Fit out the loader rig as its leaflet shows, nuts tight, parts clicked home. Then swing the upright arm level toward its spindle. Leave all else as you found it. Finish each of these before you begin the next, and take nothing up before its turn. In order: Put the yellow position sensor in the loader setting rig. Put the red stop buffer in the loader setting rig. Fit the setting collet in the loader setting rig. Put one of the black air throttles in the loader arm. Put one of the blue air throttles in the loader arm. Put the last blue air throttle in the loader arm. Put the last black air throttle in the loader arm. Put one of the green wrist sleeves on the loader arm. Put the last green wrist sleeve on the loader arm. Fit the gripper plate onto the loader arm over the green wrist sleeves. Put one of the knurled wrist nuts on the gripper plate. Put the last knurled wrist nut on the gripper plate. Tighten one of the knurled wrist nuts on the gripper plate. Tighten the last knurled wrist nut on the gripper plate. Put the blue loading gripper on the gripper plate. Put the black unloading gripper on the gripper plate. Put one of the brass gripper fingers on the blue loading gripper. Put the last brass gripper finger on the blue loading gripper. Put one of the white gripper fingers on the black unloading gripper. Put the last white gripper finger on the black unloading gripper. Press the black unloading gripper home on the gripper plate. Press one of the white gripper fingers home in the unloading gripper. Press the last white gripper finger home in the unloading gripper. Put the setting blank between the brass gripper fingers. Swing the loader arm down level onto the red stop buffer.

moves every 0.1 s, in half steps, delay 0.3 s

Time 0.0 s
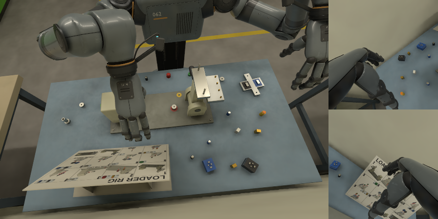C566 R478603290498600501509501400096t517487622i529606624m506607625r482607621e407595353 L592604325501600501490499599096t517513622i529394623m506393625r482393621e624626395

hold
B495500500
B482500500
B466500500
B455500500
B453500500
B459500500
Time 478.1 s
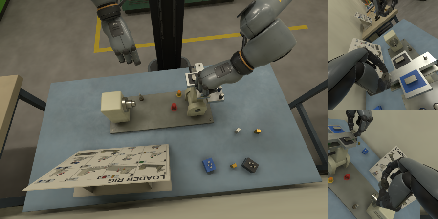C566 R467607343498600500534501406009t517528608i525562609m506545564r486543556e398521418 L528618318496600500598504521008t517471623i525438624m506455564r487458557e599574397

L501498503
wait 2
Lt503471489i498527487r500499499
hold
L502498501500504500500
L502498501500506500500
L499498502500510500500
L499498502500514500500
L499498502500516500500
L499498502500518500500
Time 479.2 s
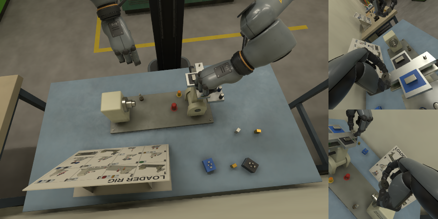C566 R466607343498600500534501406009t517528608i525562609m506545564r486543556e398521418 L528618318496600500598504519008t517471623i525438624m506455564r486457556e598574396

L499498502500518500500
L499498502500518500500
L499498502500516500500
L501498503500512500500
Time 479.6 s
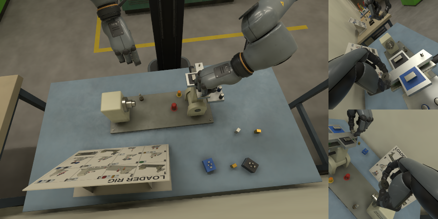C566 R466607343498600500534501406009t517528608i525562609m506545564r486543556e398521418 L528618318496600500600504507008t517471623i525438624m506455564r486457556e596574394

L502498501500508500500
hold
L499498495500502500500
hold
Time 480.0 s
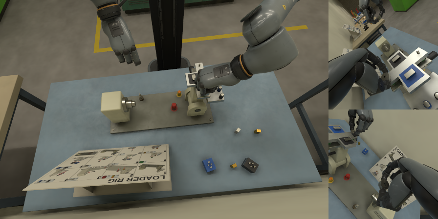C566 R467607343498600500534500406009t517528608i525562609m506545564r486543556e398521418 L528618319497600501600504497008t516471623i525438624m506455564r486457556e594574393

L499500497
hold
hold
hold
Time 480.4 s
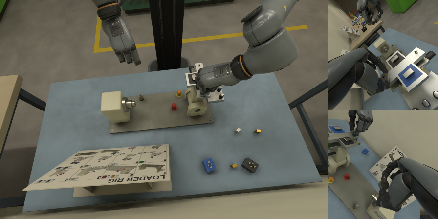C566 R467607343498600500534500406009t517528608i525562609m506545564r486543556e398521418 L528618319496600501600504496007t516471623i525438624m506455564r486457556e593574393

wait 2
L499494495t503477492i498522491
L499490495t501491497i499509497
L499484495t500501500i500499500
L500476496t500501500
L504474498498498499500t500501500i500499500
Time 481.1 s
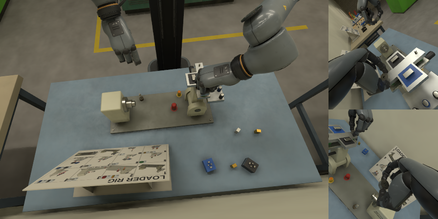C566 R467607343498600500534500406009t517528608i525562609m506545564r486543556e398521418 L528617319497600501600503496008t516471623i525438624m506455564r486457556e593574393

L511480504498496499500t500503500i500497500m500500501r500501501
L533484510500490500500t500508500i501491500m500501505r500501505
L558486515501482498500t501507500m500502507r500502507
L577490519499478497500m500501507r500502507
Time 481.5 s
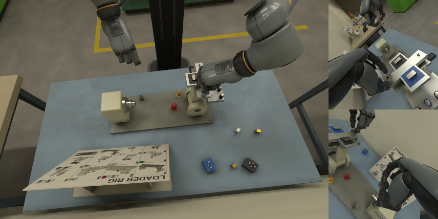C566 R466607343498600500534501406009t517528608i525562609m506545564r486543556e398521418 L529613318497600500600503497010t516472623i525437624m506455564r486457556e593573392

L586492522499476497500m500500506r500501505
R502498501 L587492525499476497500i500499501r500500503e560482560
L586492527501476498500r500500502
L584494523501476498500
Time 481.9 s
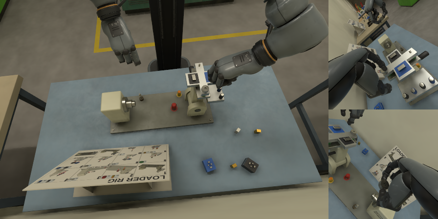C566 R467607343498600500534501406009t517528608i525562609m506545564r486543556e398521418 L545610322499600499599502513021t517480623i526428624m506457572r487460564e606571402

L579494520499476497500
L563496515499482497500
L542496511501488498500m500500501
R497500501 L520498505
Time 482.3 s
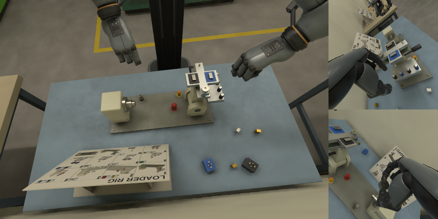C566 R467607343498600500534501406009t517528608i525562609m506545564r486543556e398520418 L563609327500600499595500531021t517480623i526427625m506457574r487460566e617567415

hold
hold
R500500500
hold
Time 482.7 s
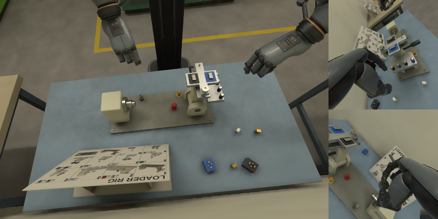C566 R467607343498600500534501406009t517528608i525562609m506545564r486543556e398521418 L569608329501600499593499536021t517480623i526427625m506457575r487460566e619566419

hold
Re494510499
R500500500e481524496 L500500500
Re475534495
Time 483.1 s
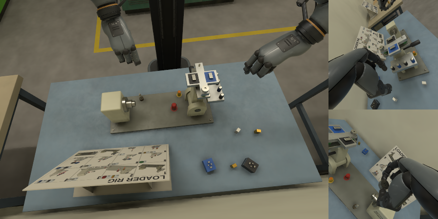C566 R467607343498600500534501406009t517528608i525562609m506545564r486543556e398520418 L569608329501600499593499536021t517480623i526427625m506457575r487460566e619566419

Re477534496
Re480532495 Le502492501
Re480530495
Re484528495
